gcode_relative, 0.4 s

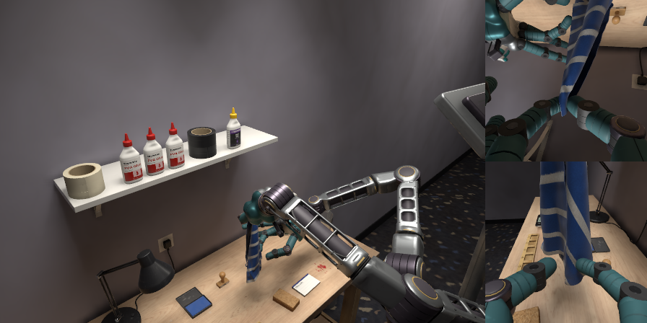R 258 -714 1104, 94 -6 -34, -7 -100 -1, 31, tips 0 -31 232, 37 164 206, 0 29 234, -37 164 207. L 340 -711 1352, -34 -68 -65, 94 -23 -26, 0, tips 0 16 233, 37 -125 232, 0 -10 236, -37 -124 232. Camera 1111 103 2103, -60 -68 -42, -75 66 -1

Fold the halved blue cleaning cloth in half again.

T1 G91 G1 X4.9 Y-1.3 Z-1.0 A0.0 B0.0 C0.0 S31.8
T2 G91 G1 X0.3 Y0.2 Z0.2
